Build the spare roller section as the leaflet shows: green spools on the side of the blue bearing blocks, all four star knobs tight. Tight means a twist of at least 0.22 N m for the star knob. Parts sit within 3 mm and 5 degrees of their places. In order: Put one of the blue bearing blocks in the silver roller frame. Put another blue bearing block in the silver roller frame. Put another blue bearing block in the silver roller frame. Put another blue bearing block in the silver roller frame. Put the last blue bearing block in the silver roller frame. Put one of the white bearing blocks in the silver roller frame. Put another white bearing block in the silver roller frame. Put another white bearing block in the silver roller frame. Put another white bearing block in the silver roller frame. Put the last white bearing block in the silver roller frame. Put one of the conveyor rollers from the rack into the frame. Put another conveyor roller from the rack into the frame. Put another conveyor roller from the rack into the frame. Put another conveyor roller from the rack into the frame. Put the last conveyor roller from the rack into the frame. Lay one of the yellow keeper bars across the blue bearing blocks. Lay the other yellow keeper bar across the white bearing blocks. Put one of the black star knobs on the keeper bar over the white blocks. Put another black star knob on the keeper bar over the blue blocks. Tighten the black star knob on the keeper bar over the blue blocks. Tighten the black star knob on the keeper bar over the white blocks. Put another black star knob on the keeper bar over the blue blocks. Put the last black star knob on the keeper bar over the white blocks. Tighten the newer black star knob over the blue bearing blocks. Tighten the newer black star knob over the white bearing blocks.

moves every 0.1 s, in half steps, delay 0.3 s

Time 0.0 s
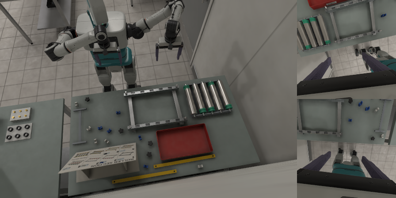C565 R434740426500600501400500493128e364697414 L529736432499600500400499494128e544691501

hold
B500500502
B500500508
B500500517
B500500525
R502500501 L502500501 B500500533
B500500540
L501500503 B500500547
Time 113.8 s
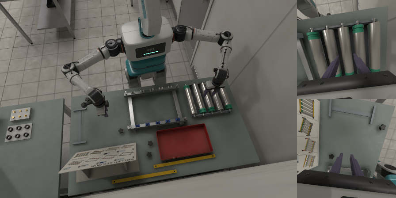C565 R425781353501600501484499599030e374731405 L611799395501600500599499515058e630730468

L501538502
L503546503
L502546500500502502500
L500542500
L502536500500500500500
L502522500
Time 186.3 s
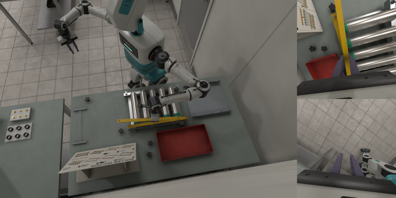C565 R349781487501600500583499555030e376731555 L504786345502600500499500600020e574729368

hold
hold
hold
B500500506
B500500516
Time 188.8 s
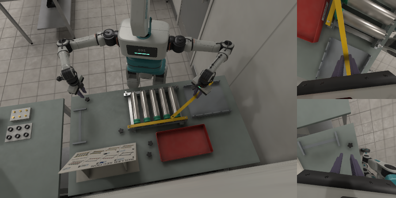C565 R383781387501600501523499597030e355732453 L585787389500600501433499575020e627730449

hold
R500500500
hold
hold
L471498510500506500500
L440498518500514500500
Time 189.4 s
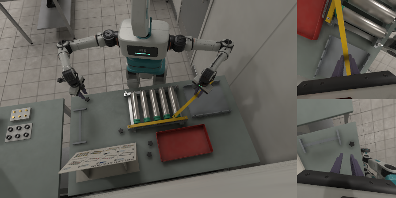C565 R383781386501600501522499598030e355731453 L585786389500600501433499574020e627730449

L409498528498522500500
L388498537498526502500
L380500540500528502500
L378500538501530504500
L376500538501530504500e445504384
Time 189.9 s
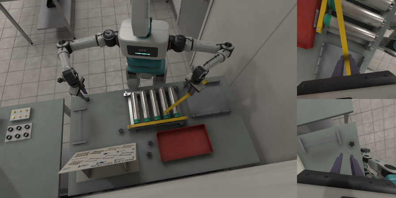C565 R383781386501600501522499598030e355731453 L567786395501600500444501583020e625731439

L376500540501530504500
L374502538501530504500
L374504537501528504500
L385506533500526502500
L403510527500524502500
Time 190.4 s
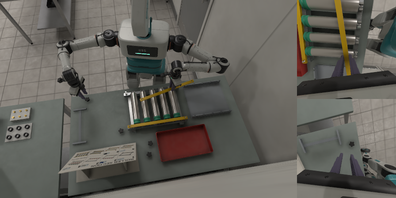C565 R383781386501600501522499598030e355732453 L537787404500600500467500594020e613732414

L436524518501514504500
L469534510
L490524503
hold
hold
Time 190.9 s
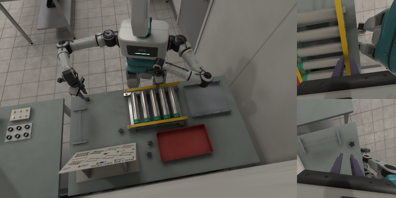C565 R383781386501600501522499598030e355732453 L513791411499600500485500599020e585735390

hold
L500500500
L500502498
L500506498
L500508498
L500510500
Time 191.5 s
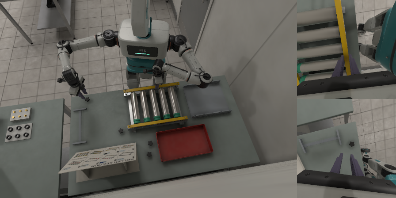C565 R383781386501600501522499598030e355732453 L512794411499600500485500599020e584737390

L500510500
L500510500e502500502
L500510500e502500502
L500510500e502504502
L500510500e502506502
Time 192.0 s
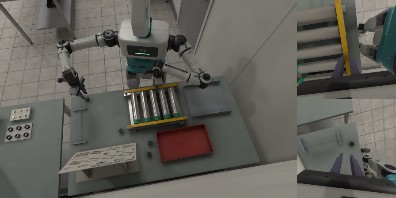C565 R383781386501600501522499598030e355732453 L512796411499600500485499599020e584739390

L500510498e500504502
L500510500
L500508500
L502506500
hold
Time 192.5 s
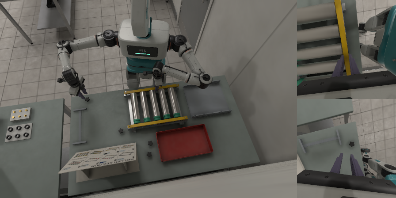C565 R383781386501600501522499598030e355732453 L512799411499600500485500599020e585740390

L500500500500500500500
hold
hold
hold
hold
